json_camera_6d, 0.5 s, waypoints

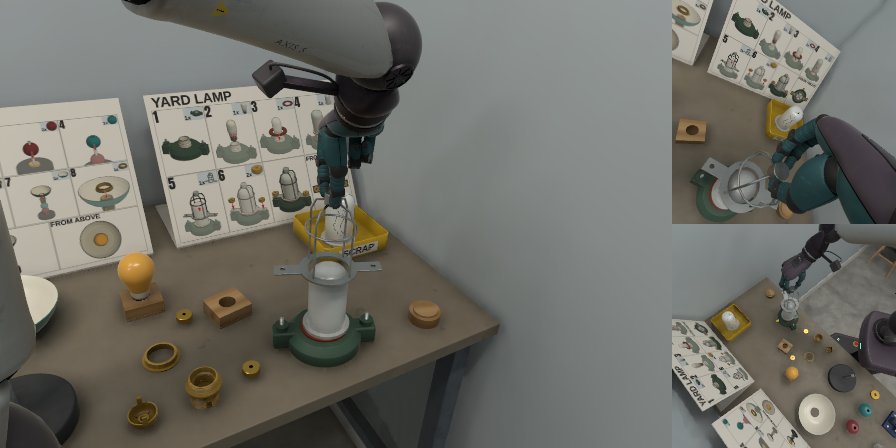R -4 -43 659, -6 86 50, -16 -51 85, 16, tips 15 30 124, 24 60 125, 6 61 125, -10 43 56, -22 42 51. Camera 558, 6 -86 -50
{"arm": {"position": [-0.004, -0.043, 0.659], "rotation": [-0.986, 0.030, -0.164, -0.156, -0.507, 0.848], "gripper": 0.016, "thumb": [0.015, 0.030, 0.124], "index": [0.024, 0.060, 0.125], "middle": [0.006, 0.061, 0.125], "ring": [-0.010, 0.043, 0.056], "little": [-0.022, 0.042, 0.051]}}

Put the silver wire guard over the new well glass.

{"arm": {"position": [-0.004, -0.031, 0.666], "rotation": [-0.986, 0.030, -0.164, -0.156, -0.507, 0.847], "gripper": 0.001, "thumb": [0.017, 0.043, 0.120], "index": [0.022, 0.052, 0.123], "middle": [0.005, 0.055, 0.123], "ring": [-0.010, 0.043, 0.056], "little": [-0.021, 0.042, 0.051]}}
